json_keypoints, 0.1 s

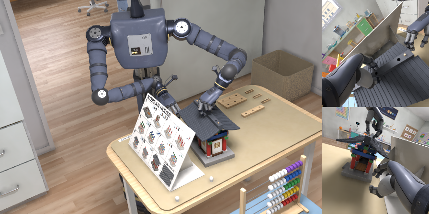R 328 171 119, 26 40 -88, 92 17 35, 31, tips 15 24 124, 24 70 126, 6 70 126, -10 40 66, -21 39 60. L 490 303 235, -1 -1 -100, -36 93 -1, 17, tips 14 -32 124, 23 -63 125, 6 -64 125, -10 -43 56, -22 -41 51. Base. Camera 1990 133 1263, -84 -3 -55, 3 100 -9
{"right": {"points": [297.6, 123.0, 225.1, 304.8, 166.3, 110.5, 352.2, 174.9, 128.2], "thumb": [14.7, 23.7, 124.2], "index": [23.6, 70.0, 125.6], "middle": [6.3, 70.2, 125.5], "ring": [-10.0, 40.4, 66.2], "little": [-20.9, 38.7, 59.8]}, "left": {"points": [490.9, 304.2, 355.0, 483.1, 319.7, 234.8, 496.4, 285.6, 235.1], "thumb": [14.4, -31.9, 123.7], "index": [22.9, -63.4, 125.1], "middle": [6.5, -63.6, 124.5], "ring": [-9.8, -43.2, 55.8], "little": [-21.8, -41.3, 50.8]}, "base": [0.0, 0.0, 0.000]}

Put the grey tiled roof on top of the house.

{"right": {"points": [297.5, 122.9, 225.2, 304.5, 166.2, 110.5, 352.3, 174.8, 128.4], "thumb": [14.9, 23.8, 124.2], "index": [23.6, 70.5, 125.6], "middle": [6.2, 70.2, 125.5], "ring": [-10.0, 40.5, 65.9], "little": [-20.7, 38.6, 59.8]}, "left": {"points": [490.9, 303.4, 352.8, 485.9, 312.0, 232.7, 493.7, 291.8, 232.9], "thumb": [15.9, -51.9, 116.7], "index": [21.7, -53.1, 121.9], "middle": [5.9, -53.2, 120.4], "ring": [-9.9, -43.5, 55.6], "little": [-21.4, -41.3, 50.9]}, "base": [0.0, 0.1, 0.000]}
